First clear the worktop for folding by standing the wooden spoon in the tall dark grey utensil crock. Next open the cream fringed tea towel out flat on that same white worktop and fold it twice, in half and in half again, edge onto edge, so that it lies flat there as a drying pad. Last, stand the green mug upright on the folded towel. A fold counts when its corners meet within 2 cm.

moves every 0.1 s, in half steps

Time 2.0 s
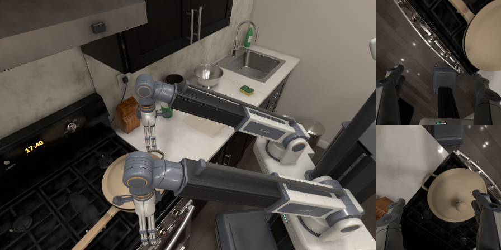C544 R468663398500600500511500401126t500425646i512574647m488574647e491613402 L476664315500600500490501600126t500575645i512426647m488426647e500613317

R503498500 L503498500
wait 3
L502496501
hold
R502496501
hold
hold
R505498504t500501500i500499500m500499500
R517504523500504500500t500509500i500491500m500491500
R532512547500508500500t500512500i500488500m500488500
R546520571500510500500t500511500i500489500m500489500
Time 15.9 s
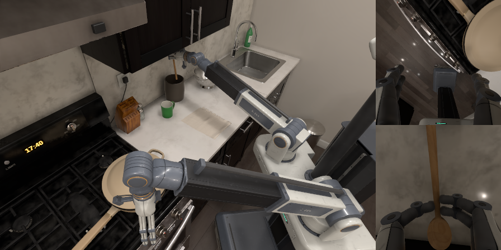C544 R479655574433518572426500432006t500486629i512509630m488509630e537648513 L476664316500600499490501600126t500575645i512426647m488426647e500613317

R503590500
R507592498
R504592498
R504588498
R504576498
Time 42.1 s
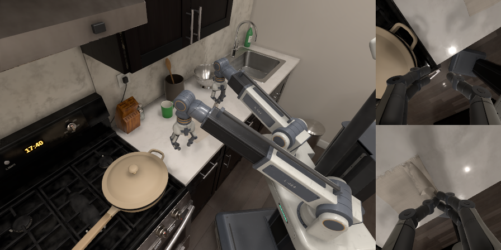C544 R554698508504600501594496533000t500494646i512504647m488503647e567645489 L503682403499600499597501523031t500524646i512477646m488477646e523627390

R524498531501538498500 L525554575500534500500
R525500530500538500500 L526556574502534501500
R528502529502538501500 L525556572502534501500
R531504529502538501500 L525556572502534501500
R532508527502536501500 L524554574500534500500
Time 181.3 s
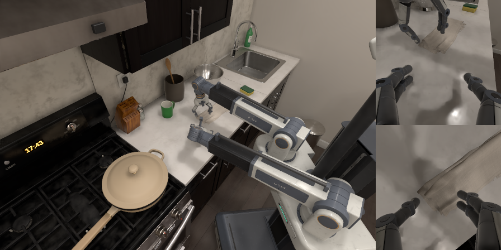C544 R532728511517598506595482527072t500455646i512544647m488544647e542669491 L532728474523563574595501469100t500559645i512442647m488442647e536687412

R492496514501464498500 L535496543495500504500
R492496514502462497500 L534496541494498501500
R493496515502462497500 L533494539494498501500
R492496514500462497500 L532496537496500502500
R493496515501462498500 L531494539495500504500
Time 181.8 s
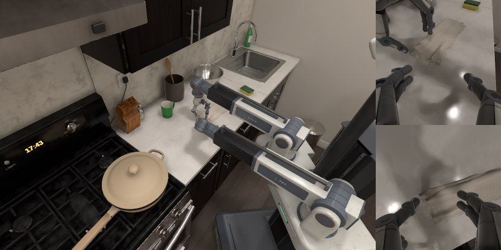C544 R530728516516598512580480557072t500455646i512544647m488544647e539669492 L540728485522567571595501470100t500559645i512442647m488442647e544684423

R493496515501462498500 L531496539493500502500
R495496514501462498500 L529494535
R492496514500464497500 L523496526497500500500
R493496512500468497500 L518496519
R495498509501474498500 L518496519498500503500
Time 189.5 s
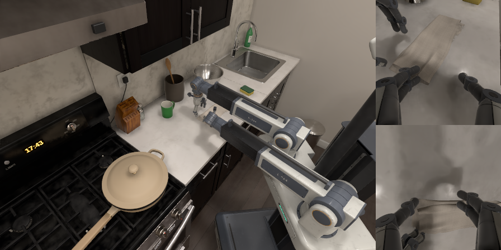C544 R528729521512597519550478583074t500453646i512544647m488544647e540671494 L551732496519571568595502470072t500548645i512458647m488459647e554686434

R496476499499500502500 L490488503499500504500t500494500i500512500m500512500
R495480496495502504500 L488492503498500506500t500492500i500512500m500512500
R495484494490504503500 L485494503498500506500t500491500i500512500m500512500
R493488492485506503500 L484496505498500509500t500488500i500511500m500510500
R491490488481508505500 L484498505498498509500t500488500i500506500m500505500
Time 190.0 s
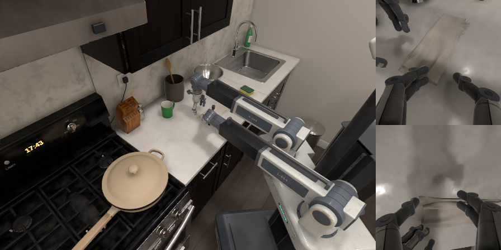C544 R526725520510599510554486583073t500454646i512544647m488544647e539667497 L547731497515573566595507470043t500535645i512475647m488475647e553684436

R491490485478510508500 L484498505498498509500t500488500i500504500m500504500
R491490483478510508500 L485498503498500506500t500499500i500503500
R491492483477510507500 L485498503498500506500t500497499i500505499m500505499
R491494483475510509500 L484500505498500509500t500498500i500501500m500501500
R491494483475510509500 L484500505498500509500t500495499i500502499m500502499
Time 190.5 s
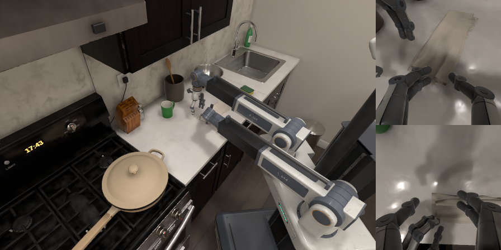C544 R523724516503599489561507579073t500454646i512544647m488544647e539665504 L542732499510575565595513470031t500527645i512479647m488479646e551683438

R492492484479508507500 L488498503498500506500t500498500i500498500m500499500
R494494488484508505500 Li500500499m500501500
R497494490488506503500 Lt500497499i500502499m500502499
R499496494493502502500 Lt500500501i500499500m500499500
Lt500497500i500502500m500502500
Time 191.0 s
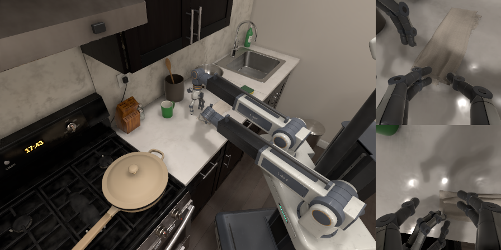C544 R522723513499597477564518575073t500454646i512544647m488544647e540665509 L541732499509576564594514470028t500524645i512480646m488480646e551683439

Lt500495499i500503500m500503500
Lt500499500i500498501m500498501
hold
hold
L500498500501506498500t500509501i500491500m500491500
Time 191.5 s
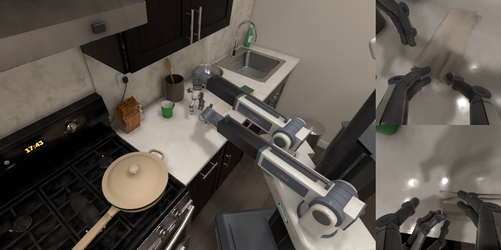C544 R522723513499597477564518575073t500454646i512544647m488544647e540665509 L541732499509576565594514470028t500523645i512478647m488478647e551683439

L499500502500514497500t500510501i500490500m500490500
L496502502500520497500t500509500m500491500
L496502502500522497500
L498504503500516497500
L499504502500510497500
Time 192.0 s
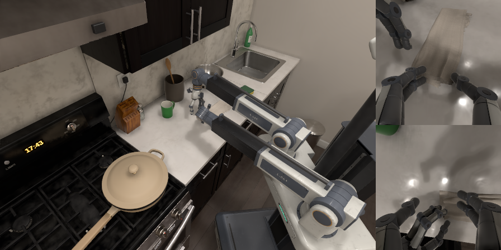C544 R522723513499597477564518575073t500454646i512544647m488544647e540665509 L540733500521576562589512456047t500533645i512469647m488469647e544684442

L501506498
L501508498
L501510498
L500508500
L501504498
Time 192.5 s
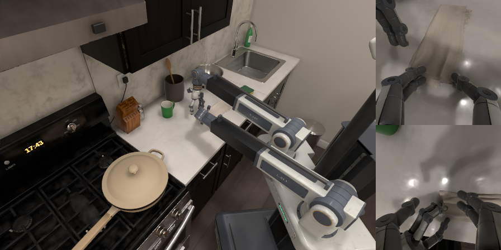C544 R522723513499597477564518575073t500454646i512544647m488544647e540665509 L540736501522576562589511455048t500533645i512469647m488468647e542687443

L501500498
hold
hold
L501492498t500495500i500505500m500505500
L501486498
L500482497i500505500m500505500
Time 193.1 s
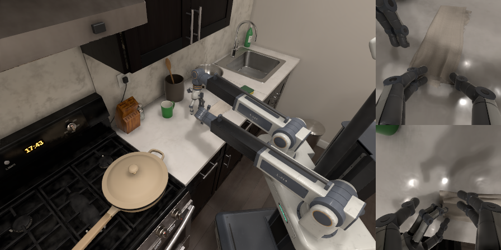C544 R522723513499597477564518575073t500454646i512544647m488544647e540665509 L540735500522576562589511455040t500529645i512472647m488472647e542686443

L501486496498500499500t500499500i500501500m500501500
L501494496t500496499i500503499m500503499
L500502497t500497500i500502500m500502500
L500508497t500498500
L501508498t500495499i500505499m500505499
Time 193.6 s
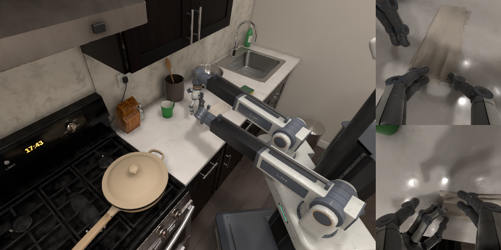C544 R522723513499597477564518575073t500454646i512544647m488544647e540665509 L540735500522576561589510455034t500526645i512475647m488475647e542686443

L501504498t500499500i500501500m500501500
Lt500501500i500499500
Lt500502501m500498501
hold
L501498498m500499500
L503502500502500504500
L502504501
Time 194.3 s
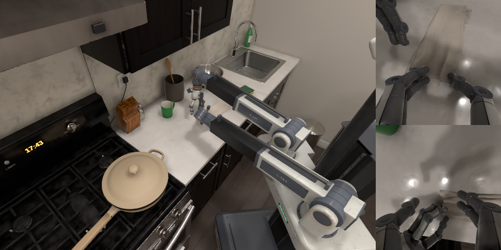C544 R522723513499597477564518575073t500454646i512544647m488544647e540665509 L540736500522576561589511455033t500526645i512475646m488476646e542687443

L503504500502500504500
hold
L501504498
Lm500499501
L501506498
Lt500501500m500498501
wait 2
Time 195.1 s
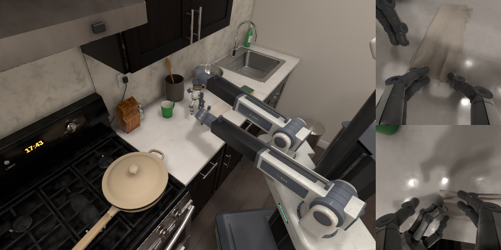C544 R522723513499597477564518575073t500454646i512544647m488544647e540665509 L540736500520576562588513455033t500525645i512475646m488476646e543687442

L501506498502502504500t500492500i500508500m500507500
L501506498504502508500t500489500i500511500m500511500
L501506498504500508500i500512500m500511500
L501506498504500508500t500494499i500505499m500505499
L504506498504500508500t500483492i500514494m500516494
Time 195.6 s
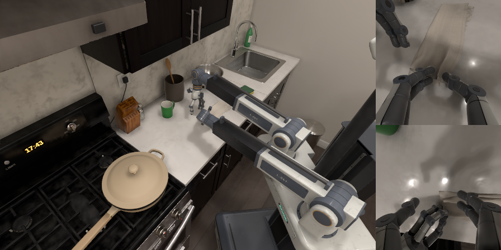C544 R522723513499597477564518575073t500454646i512544647m488544647e540665509 L540736500516574565587521455014t500515645i512486646m488482647e545687441

L504506498505500509500t500473485i500522490m500526489
L504504498505500509500t500473484i500522490m500528488
L505504496504500508500t500482489m500520491
L505504496501500506500t500486492i500513494m500516493
Lt500489495i500511496m500513495
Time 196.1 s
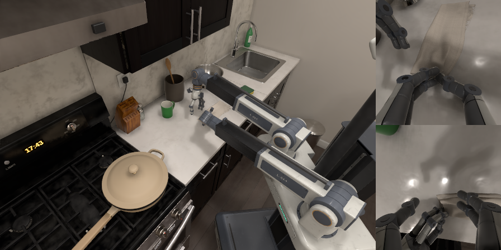C544 R522723513499597477564518575073t500454646i512544647m488544647e540665509 L540736500510573567585528456000t500503640i512495643m488492644e548688439

Lt500492496i500509497m500511496
Lt500493498i500507498m500510497
Lt500496499i500505498m500508498
Lt500499500i500503499m500505499
L503504500t500501501i500501500m500503500
L503504500500500497500t500502502i500500501m500502500
L504502498494500488500t500507503i500496501m500497501
L508502496487502477500t500515503i500487501m500489501
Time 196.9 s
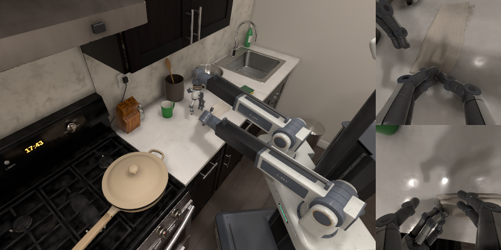C544 R522723513499597477564518575073t500454646i512544647m488544647e540665509 L540736500512574567586525456000t500506643i512493645m488491645e548688439

L508500496484502472500t500520503i500482502m500483502
L508498496485500473500t500517501i500484501m500484501
L506496495488500476500t500510501m500485502
L506496495490500480500m500487501
L504496495493500487500m500489501
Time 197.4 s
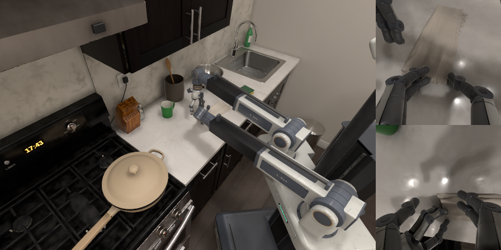C544 R522723513499597477564518575073t500454646i512544647m488544647e540665509 L542735499528576558589501454035t500527646i512475646m488475646e540686444

Lm500491501
L501494496
L499488494m500496502
L496480492m500499501
L494474488m500505500
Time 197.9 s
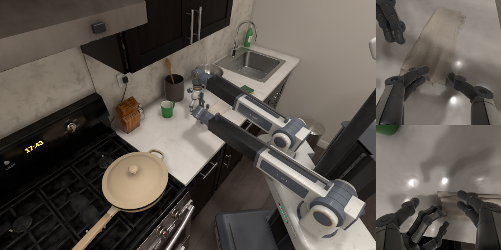C544 R522723513499597477564518575073t500454646i512544647m488544647e540665509 L542733498530577557589499455039t500527646i512474646m488467647e539684444

L491474485m500507499
L489474484
L491478485
L495484491
L498492493
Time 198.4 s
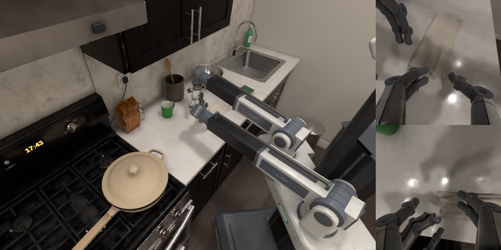C544 R522723513499597477564518575073t500454646i512544647m488544647e540665509 L539728495530577557589498454036t500527646i512474646m488473646e537680441

L500496497
hold
hold
R503498490 L506504499
R504500478 L507512501
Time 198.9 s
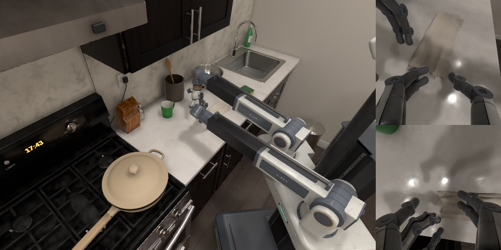C544 R522723512499597477564518575073t500454646i512544647m488544647e540665508 L539729495530577556589498454036t500527646i512474646m488474646e537680441

R506500472 L509516502
R506500472 L509514502
R505500474 L510512500
R505500474 L511512496
R507500475 L513510493
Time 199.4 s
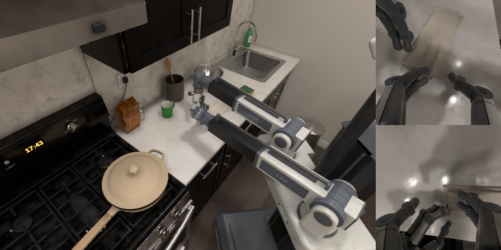C544 R523724505499597478564518575073t500454646i512544647m488544647e542666502 L542733495530577557589498454036t500527646i512474646m488474646e539683441

R507500475 L515508491
R507500475 L515504491
R504498478 L515502491
R504498485
hold
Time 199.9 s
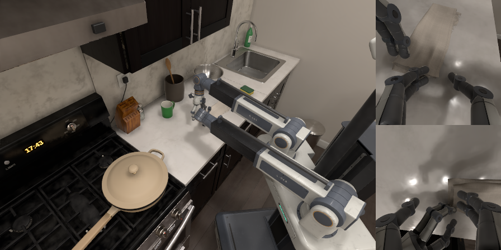C544 R524724501499597478564518575073t500454646i512544647m488544647e543667497 L544734494530577557589498455036t500527646i512474646m488474646e542685439

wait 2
L502500497
L502502497
L501504498
hold
L501502498
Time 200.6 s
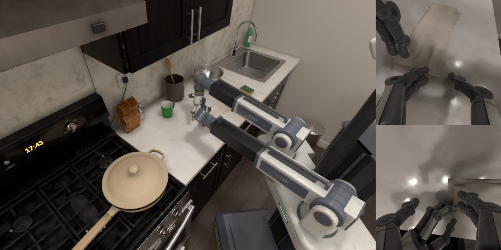C544 R524724501499597477564518575073t500454646i512544647m488544647e543667497 L544735494530577557589499454036t500527646i512474646m488474646e542686439

L501504498m500500501
hold
Lm500499501
L502504497
hold
Lm500498501
R502502497
R502510494 Lm500498502
R503518492
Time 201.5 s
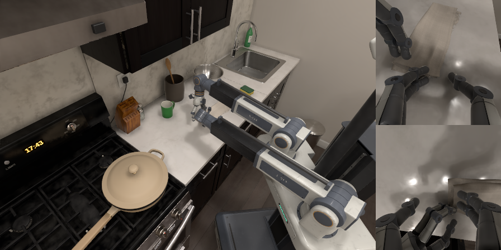C544 R524726500499597477564518575073t500454646i512544647m488544647e543668497 L544735494530577557589499454036t500527646i512474646m488474646e542686439

R503520492
R502520494 L501506498
R501520496
R500516497
R501508498 L501504498
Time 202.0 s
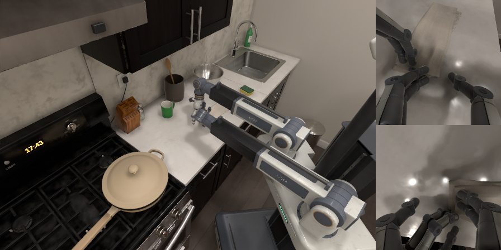C544 R525732499499597477564518575073t500454646i512544647m488544647e544673496 L544735494530577557589499454036t500527646i512474646m488475647e542686439

Lm500497501
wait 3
R500498497 Lm500496501
R500500497
hold
R501500498
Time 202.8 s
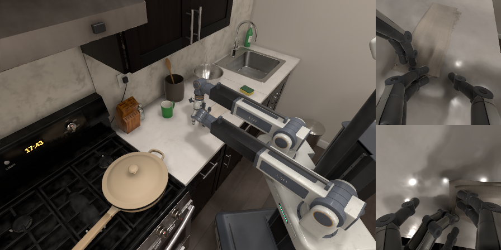C544 R525732499499597477564518575073t500454646i512544647m488544647e544673496 L544735494530577557589499454036t500527646i512474646m488474647e542686439

hold
Lm500496501
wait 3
R497498500 L501504498m500495501
R493500502
R490502503
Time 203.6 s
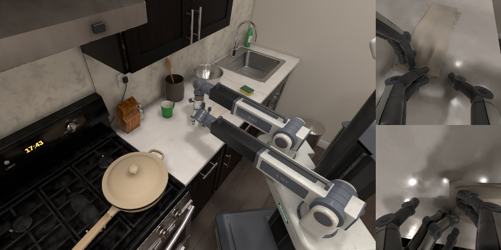C544 R524732500499597477564518575073t500454646i512544647m488544647e543673496 L544735494530577557589499454036t500527646i512474646m488474646e542686439

R492500501 L501506498
R493500502
R496502502 Lm500496502
R497500500 Lm500496502
R498500499
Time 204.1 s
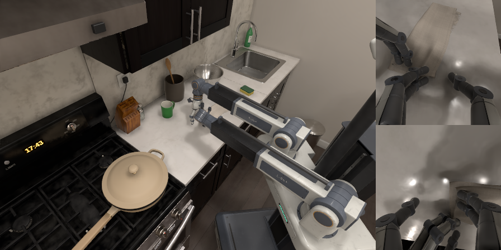C544 R522733500500597478564517575073t500454646i512544647m488544647e541674497 L544735494530577557589499454036t500527646i512474646m488474646e542686439

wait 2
L501504498
R500492500 L500500497
R500476500 L500490497m500496502
R500466503 L495480496
R501462508 L492474494m500499500
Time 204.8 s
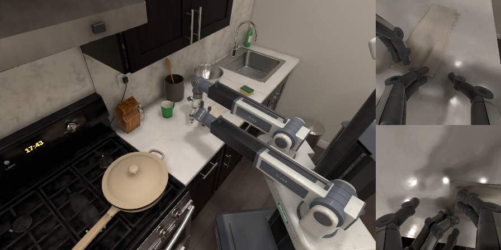C544 R522729501499597478564518575073t500454646i512545647m488544647e541671498 L544733493530577557589499454038t500527646i512474646m488470648e542684439

R501466516 L490476490m500503499
R500468523 L487478487
R500472526 L485478486m500503499
R498472526 L485480486
R498478519 L490484490
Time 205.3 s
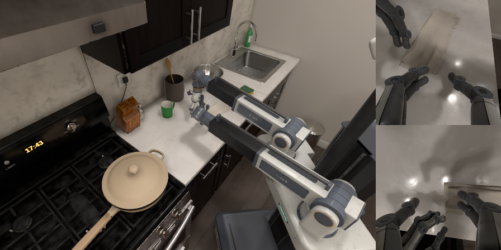C544 R522722507499597477564518575073t500454646i512545647m488544647e540665503 L540728491530577557589498454036t500527646i512474646m488474647e538680437

R500488510
L500496497
L501498498
hold
hold
L502500504502494507500t500495500i500504500m500505500
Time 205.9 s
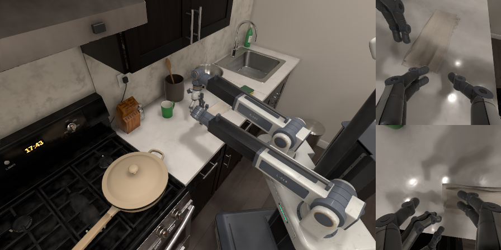C544 R521721508499597477564518575073t500454646i512545647m488544647e540664505 L540727490530577557589498454036t500527646i512474646m488474647e538679436

L503504512506488512500i500505500m500506500
R502496497 L505506516508484516500t500494500
L504506518508482519500t500496499i500502500m500503499
L502506517508480519500t500488496i500509498m500509497
L504506518507480518500t500499500i500502500m500501500
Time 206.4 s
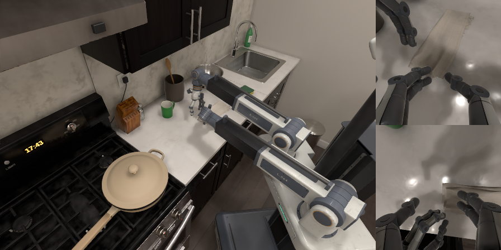C544 R521721508499597477564518575073t500454646i512545647m488544647e540664504 L540729495512576564594513467021t500519645i512480646m488481646e548681436

L503506515506484515500t500502501
L503506512506488512500
L501508506504492508500
L502510501
L503510500
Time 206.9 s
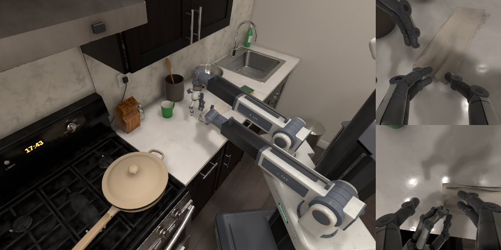C544 R521721508499597477564518575073t500454646i512545647m488544647e540664504 L539732498499574567595523477022t500520646i512481646m488481647e555684436

L503510500
L503510500
L503510500
L501506498
hold
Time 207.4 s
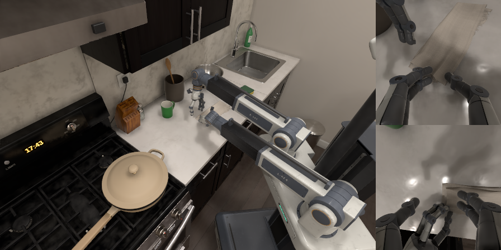C544 R521721508499597477564518575073t500454646i512545647m488544647e540664504 L540735498499574567595523477023t500521646i512481646m488481647e555687436

hold
hold
hold
L501492498t500495498i500503499m500504499
L501486498t500485494i500511496m500512496
L500488500500500497500t500476489i500518493m500519493
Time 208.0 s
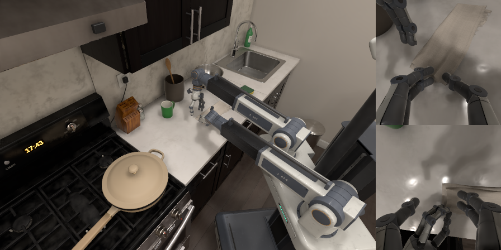C544 R521721508499597477564518575073t500454646i512545647m488544647e540664504 L540734498499574567595522477008t500512642i512487644m488487645e555686436

L499494502498500496500t500478489i500518493m500518492
L499500502498500496500t500510505i500493503m500493503
L501502498i500489505
hold
hold
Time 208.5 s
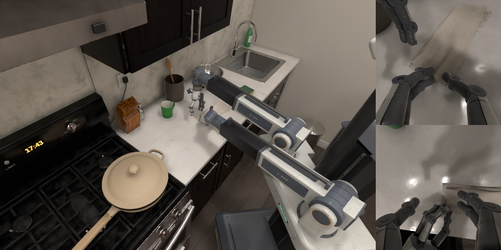C544 R521721508499597477564518575073t500454646i512545647m488544647e540664504 L539734498500575566595520477015t500516645i512485646m488485646e554686437

hold
hold
L501502498500500503500
L500506497502500507500
L501506496502500507500
L501504496501500506500
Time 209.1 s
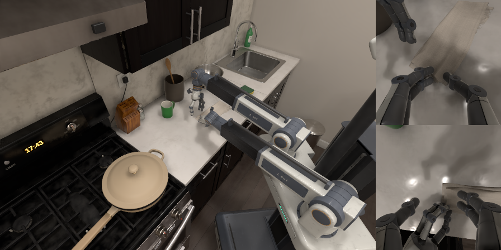C544 R521721508499597477564518575073t500454646i512545647m488544647e540664504 L539736498498574567594524477016t500517645i512484646m488484646e555687437

L501504498
L501504498500500500500t500501500
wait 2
Lt500502501
L500504497498500499500
L498506499499500494500
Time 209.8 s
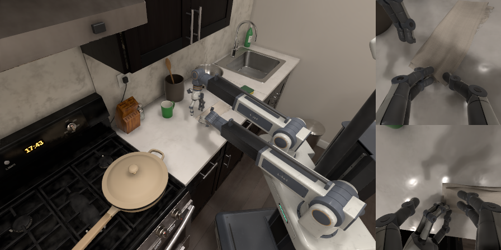C544 R522721508499597477564518575073t500454646i512545647m488544647e540664504 L539736498498574567594524477016t500517645i512484646m488484646e555688437

L498506499499500494500t500503501
hold
Lt500503502
Lt500504502
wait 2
L500504497498500499500t500497501i500504500m500504500
Lt500496500
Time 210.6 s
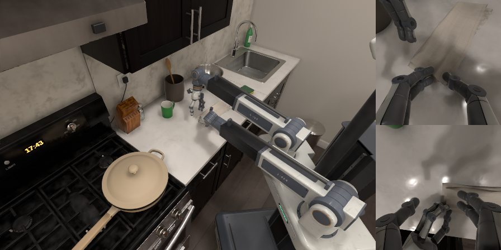C544 R522721508499597477564518575073t500454646i512545647m488544647e540664504 L539736498500574567595520477014t500516646i512485646m488484647e554687437

L501506498499500502500t500496500i500504500m500505500
L501506498499500507500t500497499i500501500m500503499
L504506498503500510500t500495498i500503499m500505499
L502506497503500510500t500494497i500504498m500506498
L502504497501500508500t500495498
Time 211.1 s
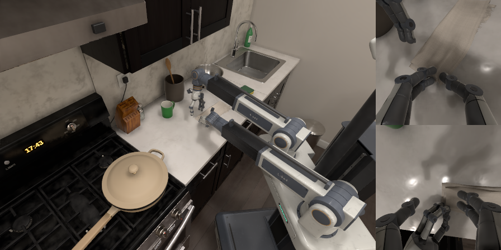C544 R521721508499597477564518575073t500454646i512545647m488544647e540664504 L539736498495573568593528477004t500509643i512490645m488486646e556688436

L502504497501500506500
Li500501500
hold
hold
L501502498501500506500
L500502497503500512500
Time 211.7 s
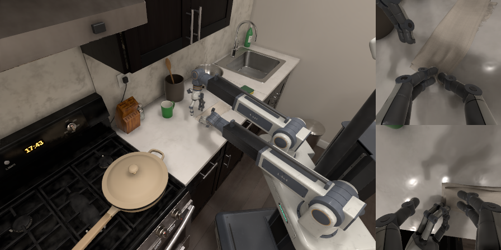C544 R521721508499597477564518575073t500454646i512545647m488544647e540664504 L539736498492572569592531477001t500507643i512491645m488487646e558689436

L497502498503500512500
L494502498501500508500i500501500m500504499
Lt500499500
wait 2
Lm500502500
Li500501500
